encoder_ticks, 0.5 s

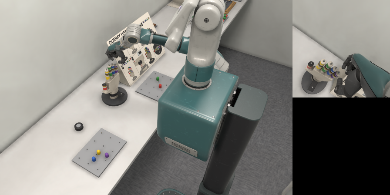R joints 33 59 -30 103 48 -69 31, 574 -322 995, 1 1 -100, 100 -5 1, 17, tips 17 24 106, 17 70 108, 6 44 74, -10 40 66, -21 39 59. Torso joints 776. Base. Camera -84 516 1809, 35 -61 -71, -87 -50 0
2423,2723,1711,3215,2594,1267,2396,17,17,24,106,17,70,108,6,44,74,-10,40,66,-21,39,59,776,0,0,2048

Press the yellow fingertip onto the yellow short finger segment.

2350,2723,1703,3412,2460,1143,2644,17,17,24,106,17,70,107,6,44,74,-10,40,66,-21,39,59,775,0,0,2048
